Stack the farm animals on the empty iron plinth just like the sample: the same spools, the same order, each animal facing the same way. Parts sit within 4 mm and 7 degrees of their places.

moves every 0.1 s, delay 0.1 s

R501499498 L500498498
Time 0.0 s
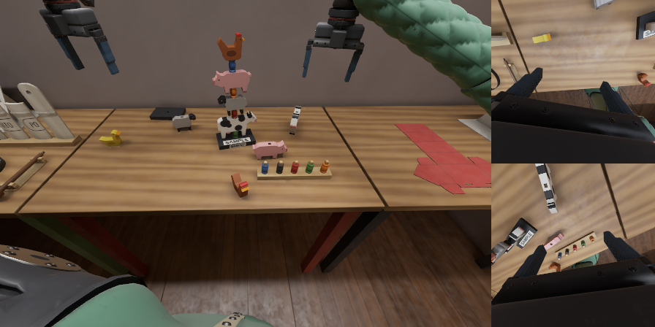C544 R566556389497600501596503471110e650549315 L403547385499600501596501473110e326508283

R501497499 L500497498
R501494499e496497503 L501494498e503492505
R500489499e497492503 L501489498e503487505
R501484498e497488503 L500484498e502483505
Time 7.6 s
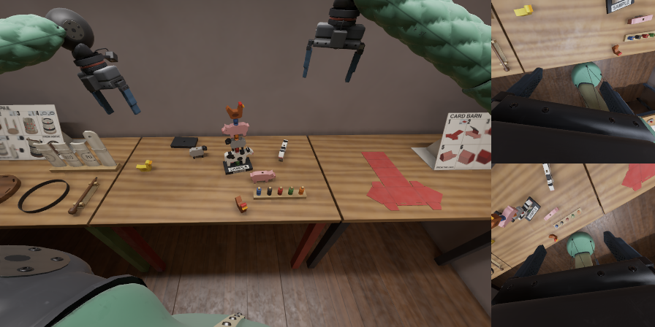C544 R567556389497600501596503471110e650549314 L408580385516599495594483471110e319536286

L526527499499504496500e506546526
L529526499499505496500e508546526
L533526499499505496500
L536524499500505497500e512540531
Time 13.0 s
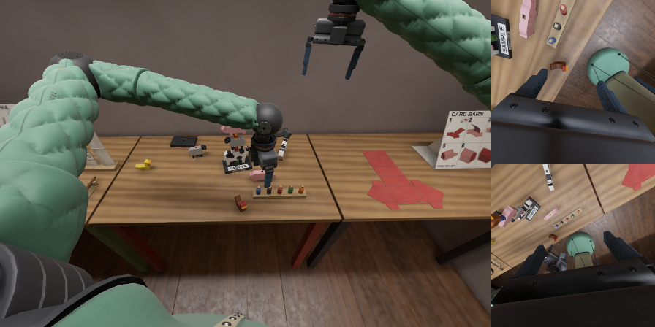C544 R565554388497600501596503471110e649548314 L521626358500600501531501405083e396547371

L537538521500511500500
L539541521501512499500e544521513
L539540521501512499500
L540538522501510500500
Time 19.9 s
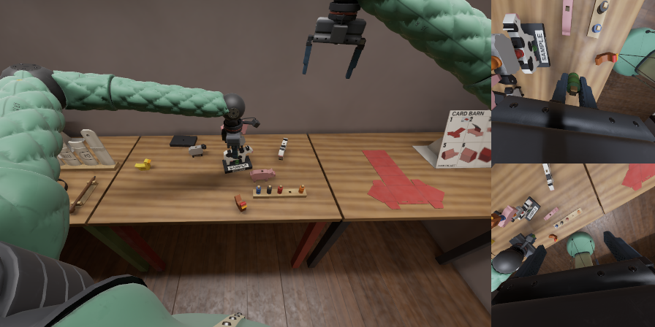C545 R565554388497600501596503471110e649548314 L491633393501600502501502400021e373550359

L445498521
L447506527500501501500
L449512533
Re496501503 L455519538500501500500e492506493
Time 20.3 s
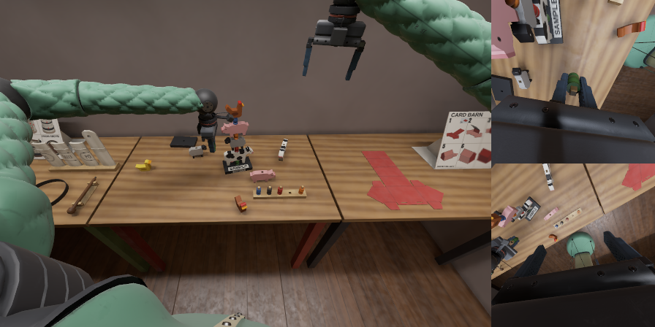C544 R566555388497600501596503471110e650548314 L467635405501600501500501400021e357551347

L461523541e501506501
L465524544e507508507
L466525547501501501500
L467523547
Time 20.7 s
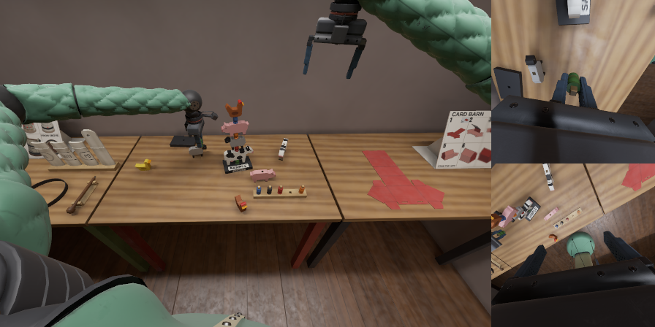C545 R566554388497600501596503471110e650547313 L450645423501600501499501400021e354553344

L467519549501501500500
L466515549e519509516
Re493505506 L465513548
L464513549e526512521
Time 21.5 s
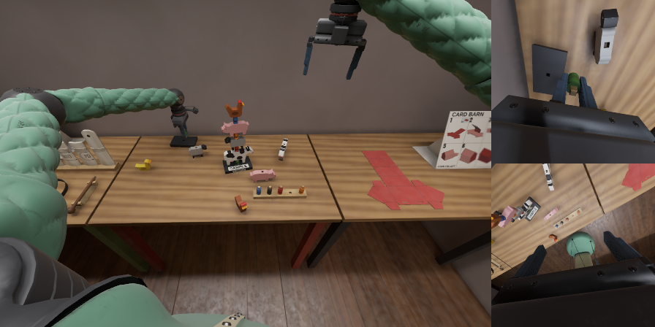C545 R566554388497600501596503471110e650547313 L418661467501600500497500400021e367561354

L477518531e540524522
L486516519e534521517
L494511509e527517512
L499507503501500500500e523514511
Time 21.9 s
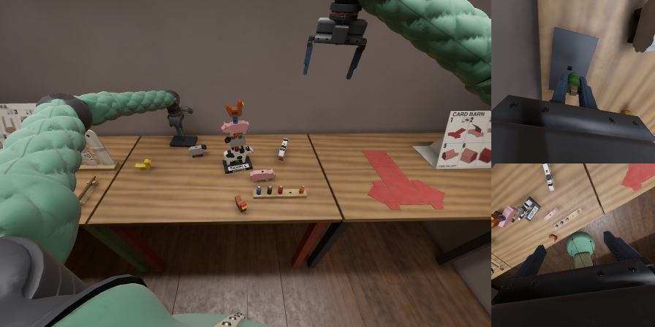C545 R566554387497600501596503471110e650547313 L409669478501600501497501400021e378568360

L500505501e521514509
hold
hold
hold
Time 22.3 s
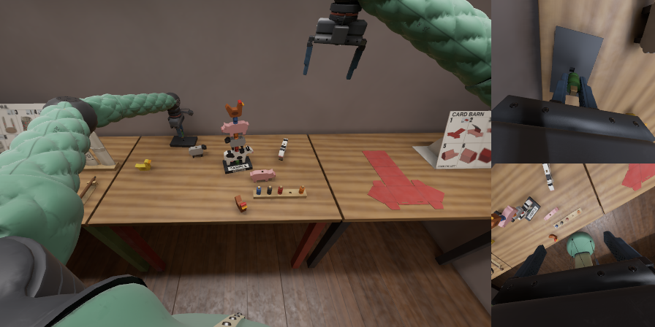C545 R566554388497600501596503471110e650548313 L409672479501600501497501400021e380571361

hold
hold
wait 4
L501501499
L501505500
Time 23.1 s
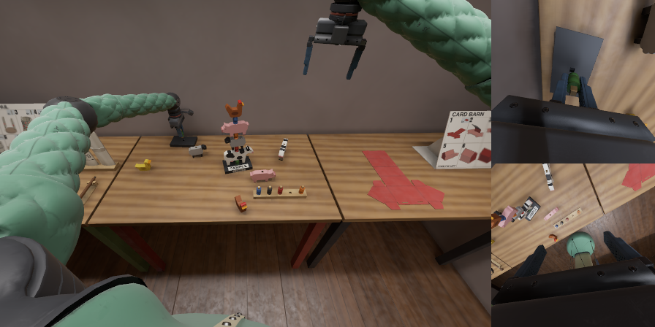C545 R566554388497600501596503471110e650548313 L409672479501600501497501400021e380571361

L501507500
L501505500
L501503499
L501502499
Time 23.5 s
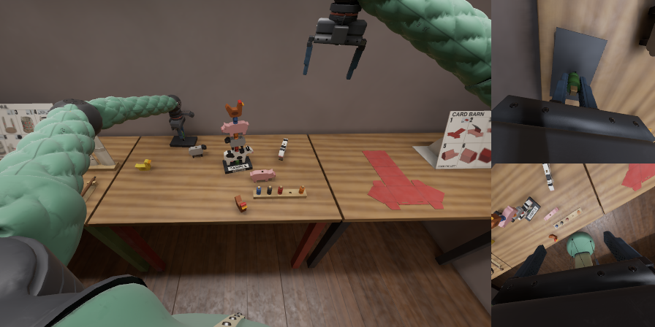C545 R566554388497600501596503471110e650548313 L409675480501600501497501400021e382573362

L500502498
L500501498
L500500498
L501500499
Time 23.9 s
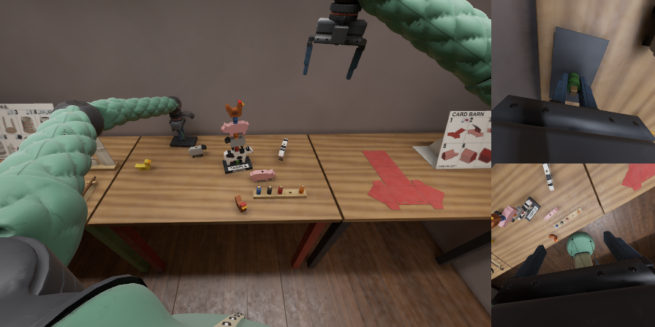C545 R566554388497600501596503471110e650548313 L409677480501600501497501400021e382574362

L501501498
L501501498
L501503499
L501503499
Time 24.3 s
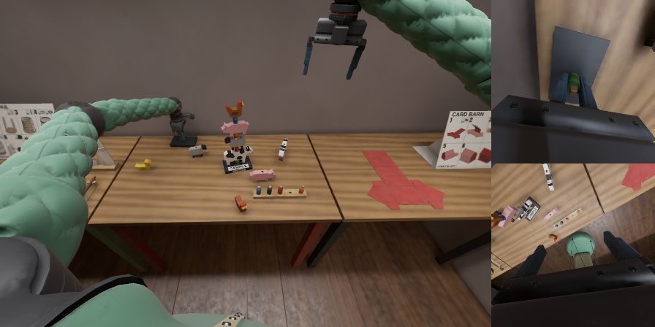C545 R566554388497600501596503471110e650548313 L409679480501600501497501400021e383575363

L501502499
L501502499
L501501499
L500501498
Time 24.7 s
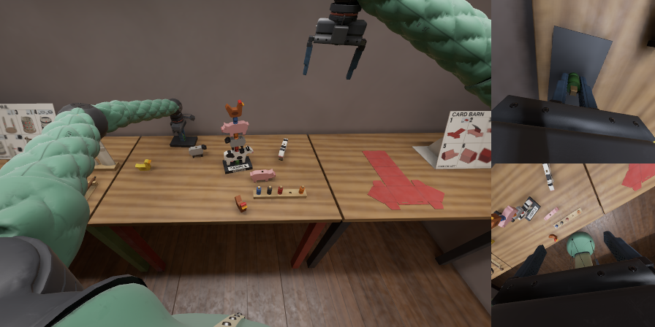C545 R566554388497600501596503471110e650548313 L409680480501600501497501400021e384576363

hold
hold
L501501499500500500540
L501501499500500500540
L501501499501500500540
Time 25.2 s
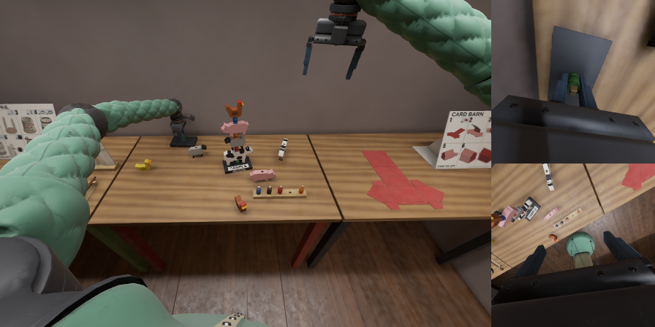C545 R566554388497600501596503471110e649548314 L409680481501600501497501400021e384577363

L501501498501500500540
L500497498500500500540
L500496497500500500526
hold
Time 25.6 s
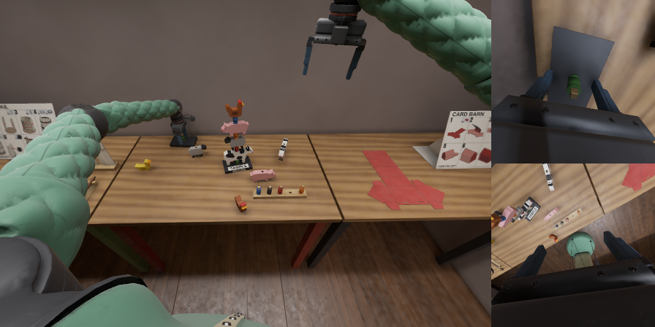C545 R566554388497600501596503471110e650548313 L409681480501600501497501400086e384577363

hold
L501493499
L501487499
L501479499e511497506
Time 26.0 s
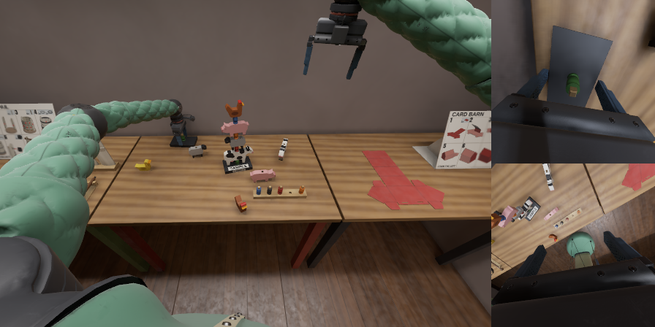C545 R566554388497600501596503471110e650548313 L409681480501600501497501400091e384576363

L501470498e507489504
L507465495
L518466490
L533470487500502500500
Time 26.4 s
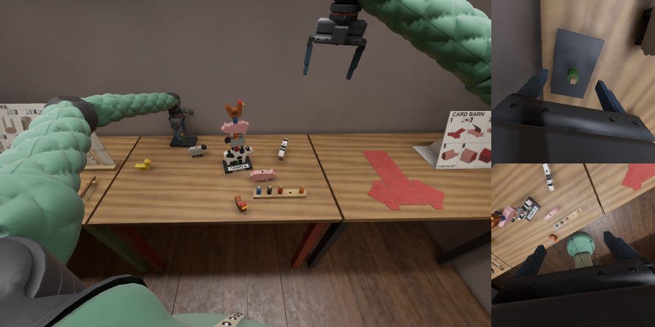C545 R566554387497600501596503471110e650548313 L410670479501600502497502400091e380569361

L544472484499504500500
L552474482498508500500e516490510
L557475480497514501500
L559475479497519501500
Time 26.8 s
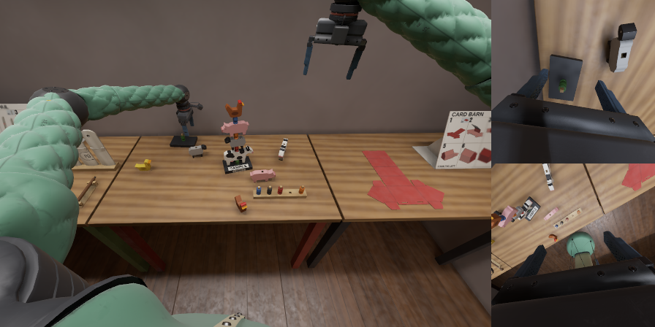C545 R566554388497600501596503471110e650548313 L428659473501600501491501400091e378563361

L557476479496521501500e526497514
L557476480496522501500e531495517
L558477480496523501500e535494518
L556478481496523502500e537495518
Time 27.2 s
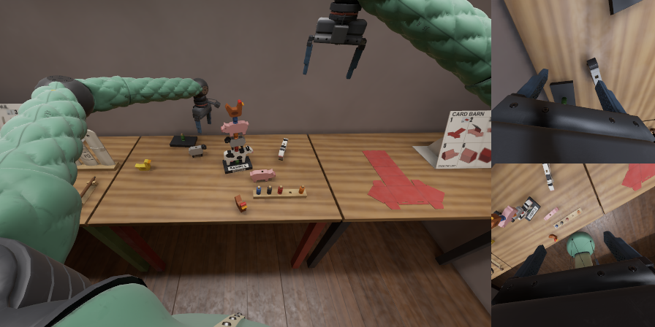C545 R566554388497600501596503471110e649547313 L452648465498600496461496408091e384557365

L557478483497523502500e542495520
L557480485497523503500e544498519
L559475487497523503500e549495519
L558479487497523503500e551498518
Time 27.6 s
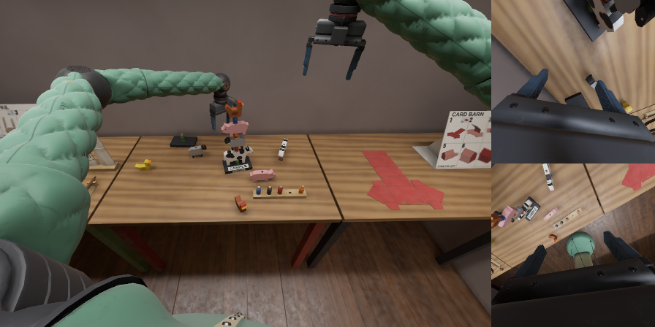C545 R566555388497600501596503471110e649548313 L476640457493599493432490427091e396553370

L560478488498523503500e554497517
L560478492498523503500e559496516
L560479496498523503500e563497514
L560484500499523504500e568500512
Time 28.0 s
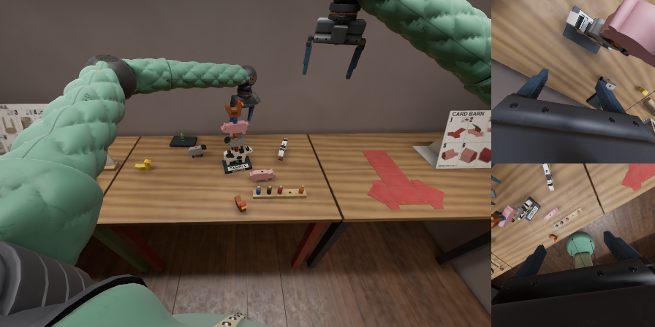C545 R565554388497600501596503471110e649548313 L501632453486599493412484455091e414549376

L561488502499523504500e573503510
L560494502500522504500e573507507
L559503499500522504500e572512503
L557513493501523504500e567516500
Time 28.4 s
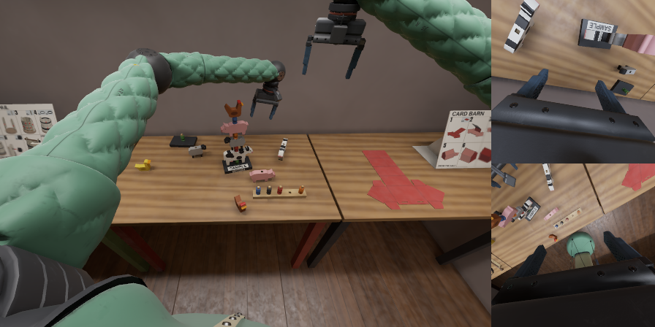C545 R565554388497600501596503471110e648547313 L526627453478597497403478488091e439546380

L553522488501523503500e561520498
L549529484501520503500
L546535482501517502500
L540537482501512501500
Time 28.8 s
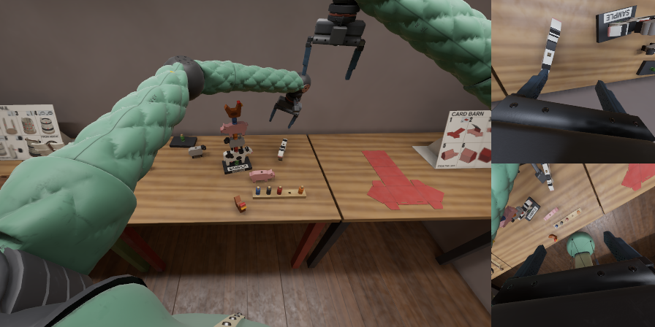C545 R565555387497600501596503471110e648548313 L549637449473596505406472520091e460552380

L530536486501506501500e543530491
L519530490501503500500e536526493
L509519495
L503512497
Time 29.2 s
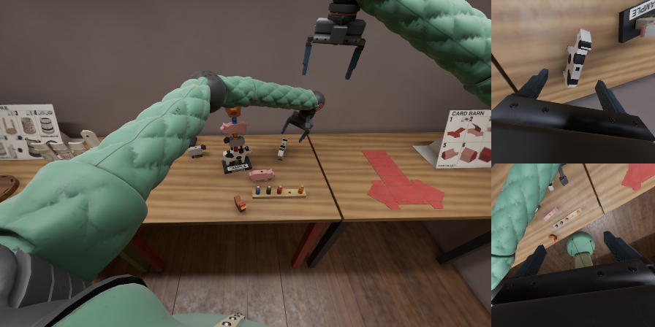C545 R565554387497600501596503471110e648547313 L563652444472595509409470530091e473560377

L500508498
L499504499
L499502499
hold
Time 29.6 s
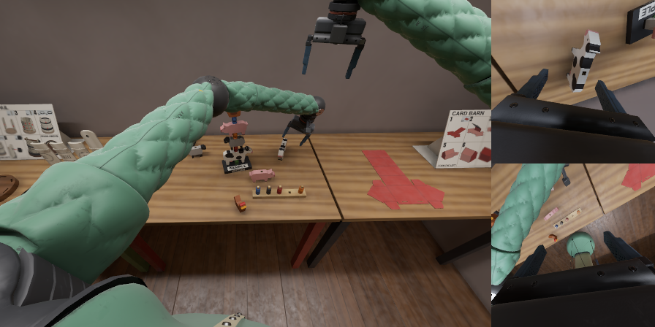C545 R565554387497600501596503471110e648547313 L564656443472596510409471531091e475563377

hold
hold
hold
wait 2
L498498499
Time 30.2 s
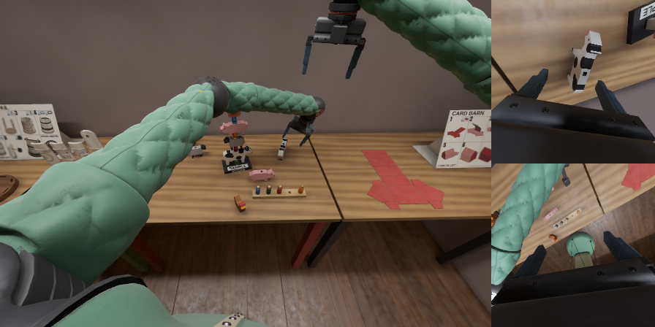C545 R565554387497600501596503471110e648547313 L564657443472596510409471531091e475563377

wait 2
L498499499
hold
L498499499
L497504500
L495511502500499500500
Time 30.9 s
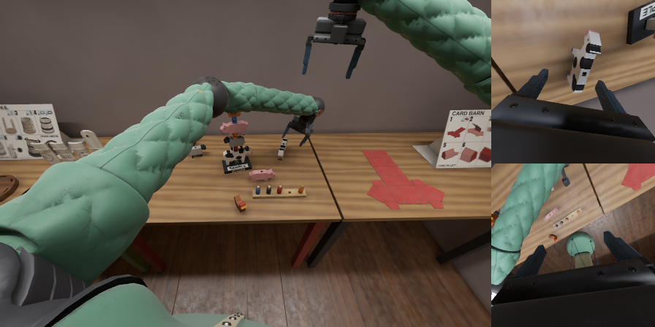C545 R565554387497600501596503471110e648547313 L564657443472596510409471531091e475563377

L493518503
L492523503
L492523502e515522494
L493519501
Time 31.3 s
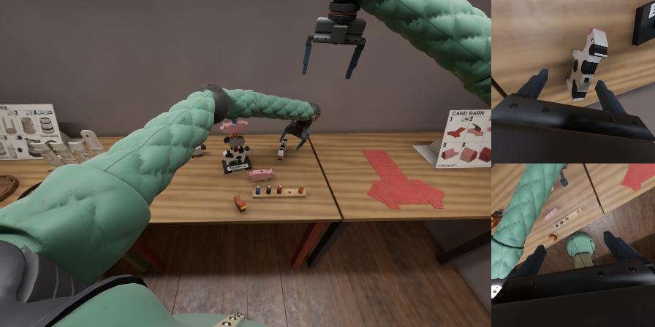C545 R565554388497600501596503471110e648547313 L561666445472596509409471530091e475568377

L494514500
L494511500
L496506500
L497503499
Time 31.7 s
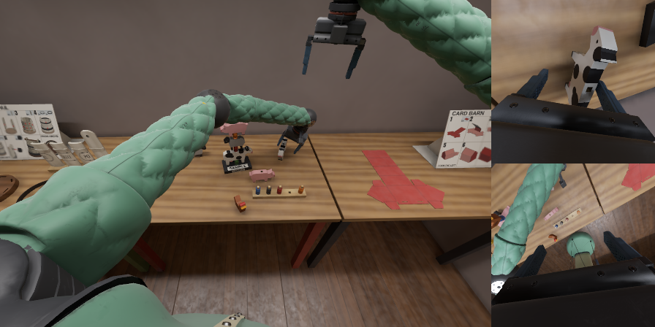C545 R565554387497600501596503471110e648547313 L559672445472596509409471530091e475572376

hold
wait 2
L499498499500500500460
L499498499500500500460
L499498499500500500460
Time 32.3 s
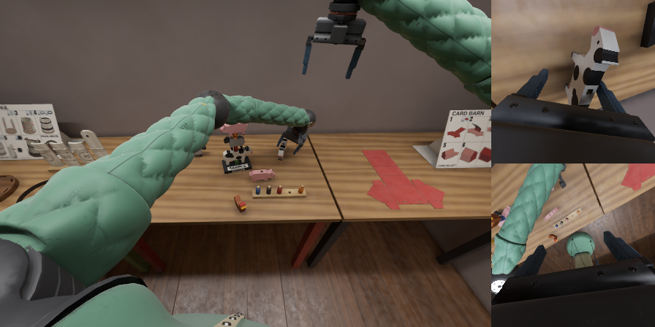C545 R565554387497600501596503471110e648547313 L559673445472596509409471530091e475573376

L499499499500500500460
L499499499500500500460
L499498499500500500460
L498498499500500500468
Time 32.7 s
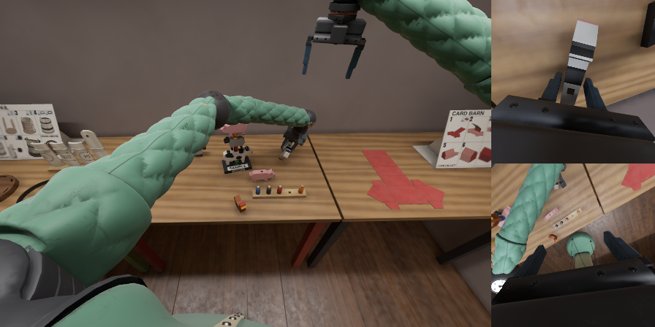C545 R565554387497600501596503471110e648547313 L559673445472596509409471530032e476573376

hold
L499495498
L501489498
L503482498
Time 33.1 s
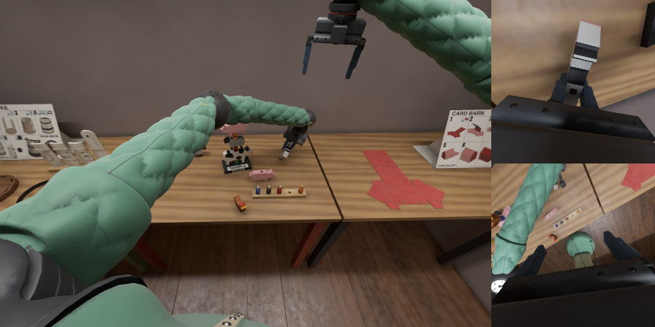C545 R565554387497600501596503471110e648547313 L559673445472596509409471530024e475573376

L505476497
L505475496
L504480496e513497496
L502487498
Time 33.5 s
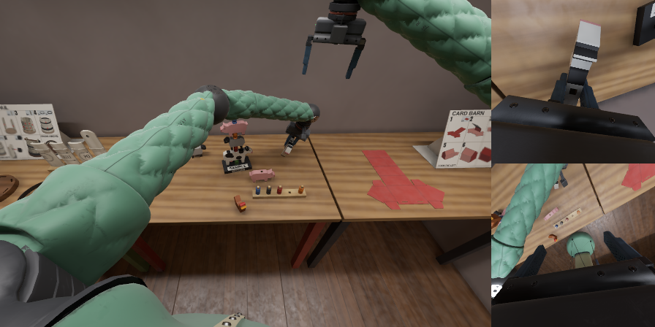C545 R565554387497600501596503471110e648547313 L561665444472596509409471530024e475568377

hold
hold
hold
hold
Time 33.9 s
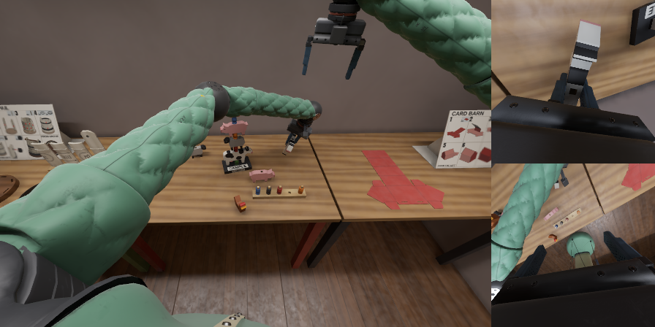C545 R565554387497600501596503471110e648548313 L562662444472596509409471530024e475566377

L498489499
L496479500
L490469502500499500500
L484463504500497500500e495488501
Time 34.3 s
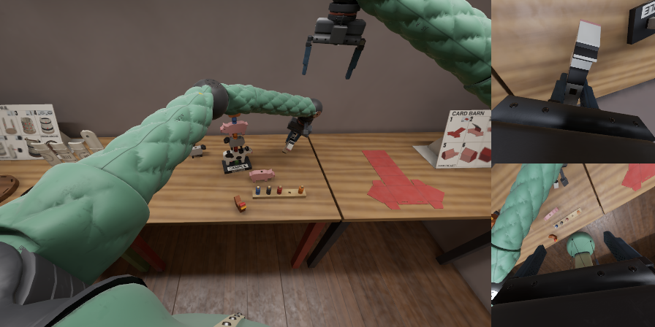C545 R565554387497600501596503471110e648547313 L562658444472596509409471530024e474564377

L474456508500493499500e487483503
L464454510499489498500e479484504
L456459511499484497500e473490504
L451464511499479496500
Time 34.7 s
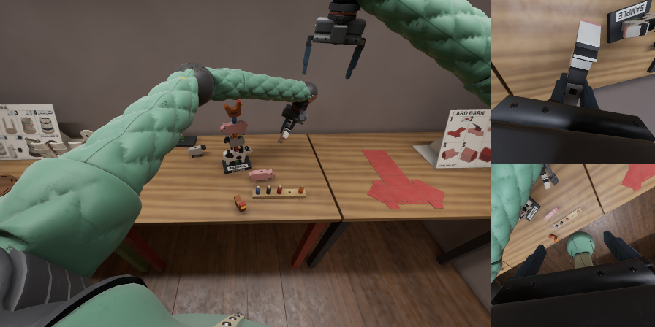C545 R565554387497600501596503471110e648547313 L551641448473596507406472521024e462553380

L445472512499476496500e467496502
L443478513500476496500e465497500
L444483513501476496500e467502500
L444490513500476496500e468507498
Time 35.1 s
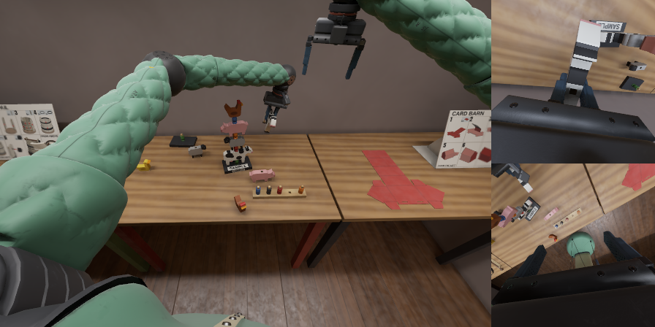C545 R565554387497600501596503471110e648548313 L530629453478598498403478489024e442548380

L443500511500477497500e469513497
L440506511501476497500e467514496
L443516508502477497500e469517495
L444522506502477497500e471517494
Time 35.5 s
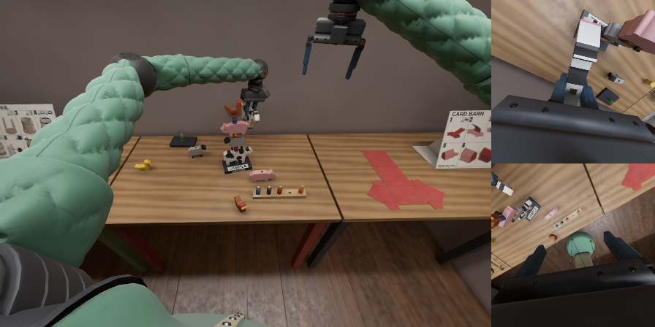C545 R565554387497600501596503471110e648548313 L506629459485599492412484455024e422549378

L445522504503477497500e470517493
L444520504503476497500e469516491
L442517502503476497500
L441513501503476498500
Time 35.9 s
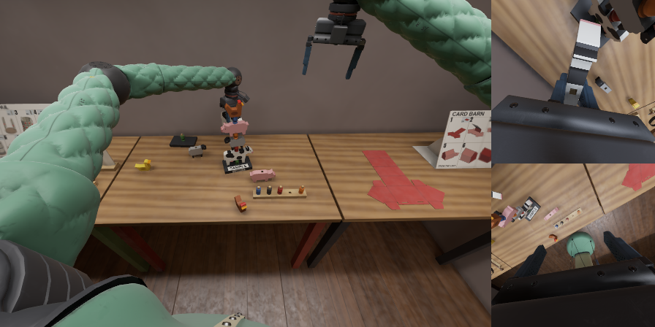C545 R565554387497600501596503471110e649547313 L482638463493599492433490426024e403553373

L440510501504476498500e469511487
L441507502504477498500e472509487
L441507502504477498500e475509488
L439510501504477499500e476509487
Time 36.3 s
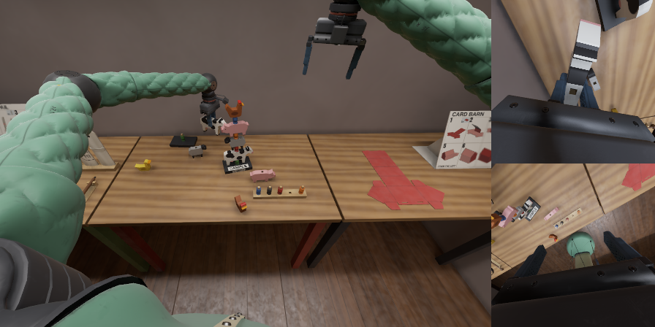C545 R566554387497600501596503471110e650548313 L457644465499600496463496407024e385556366

L442508502503480500500e481509488
L443507502503484500500e485509491
L443511502502490500500e488513492
L444511503501494500500e493512495
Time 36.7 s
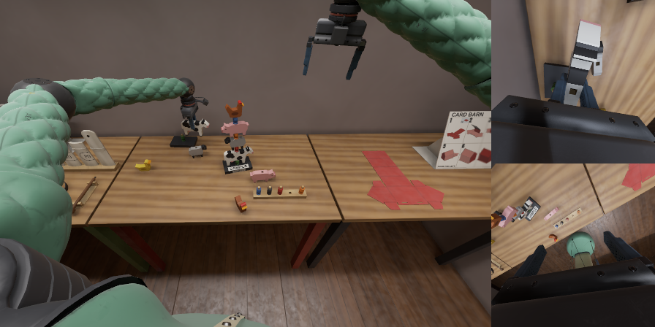C545 R566554388497600501596503471110e650548313 L431649467501600501492501400024e372558358

L455513502e500512499
L465514501e504514502
L481513500e510513507
L492509501
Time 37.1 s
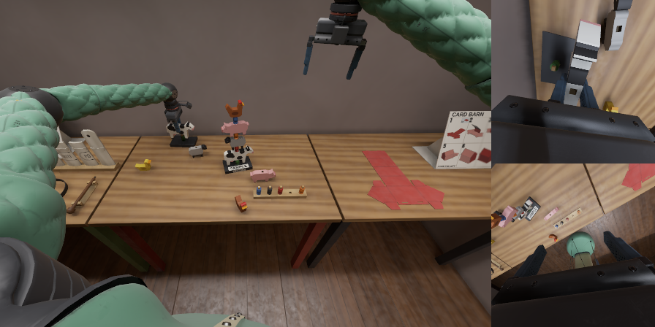C545 R566554388497600501596503471110e650548313 L411656468501600501498501400024e366561353

L498506500
L499504499
L500500499
hold
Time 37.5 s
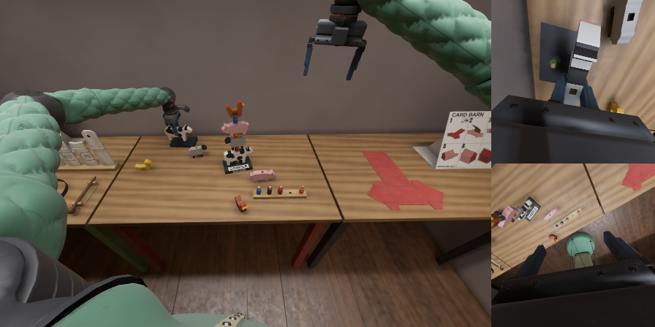C545 R566555388497600501596503471110e650548313 L408661469501600501498501400024e366563353

L501498498
hold
hold
hold
L502497499
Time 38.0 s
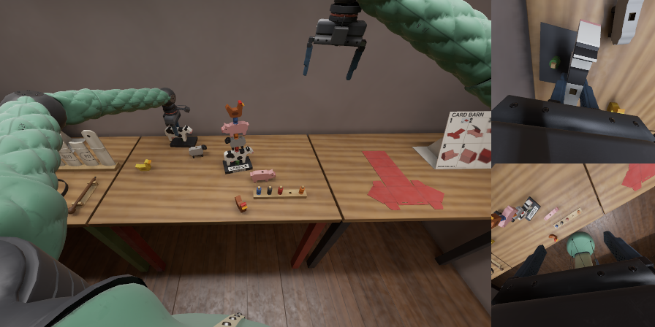C545 R566555388497600501596503471110e650548313 L408661469501600501497501400024e366563353

L503496498
hold
L501497498
hold
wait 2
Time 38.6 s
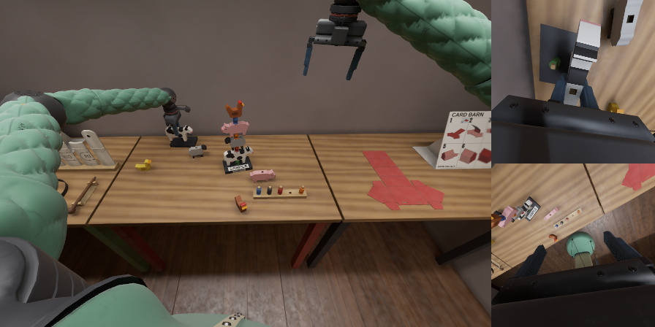C545 R566555388497600501596503471110e650548313 L409661469501600501497501400024e367563354

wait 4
L501498505
L501500512
L502501517
L502500518
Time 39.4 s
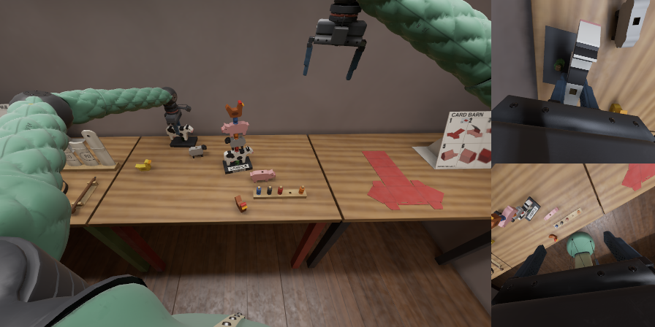C545 R566555388497600501596503471110e650548313 L409661473501600501498501400024e369564356

L501499516
L500499512
L499500506
L500500502
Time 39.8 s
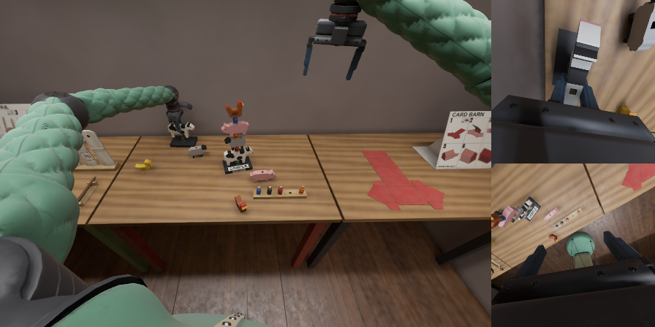C545 R566555387497600501596503471110e650548313 L409663479501600501498501400024e376567360

L500500500
L500501499
L500501499
L501500499e518506510
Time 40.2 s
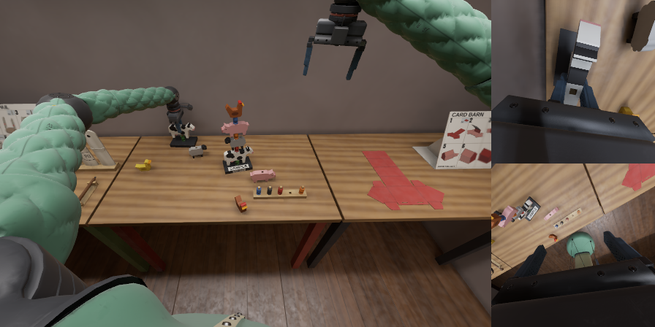C545 R566555388497600501596503471110e650548313 L409664480501600501497501400024e378568361

L501500499
L500500498
L500500498
L500500498
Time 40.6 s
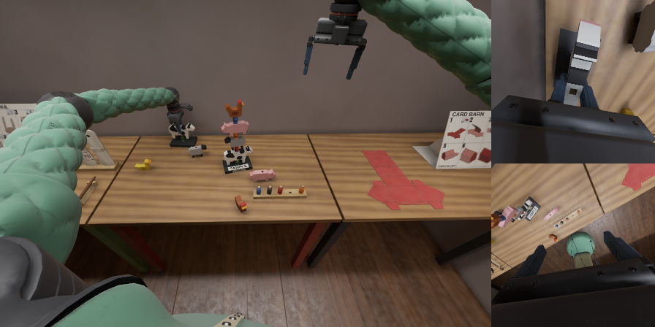C545 R566554388497600501596503471110e650548313 L409665480501600501497501400024e379567361

L501501498
L501502498
L501502499
L501502499
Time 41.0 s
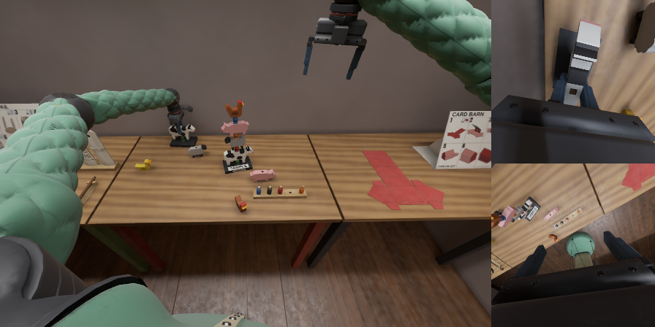C545 R566554388497600501596503471110e650548313 L409667480501600501498501400024e379568361

L502501498
hold
L501498498
hold
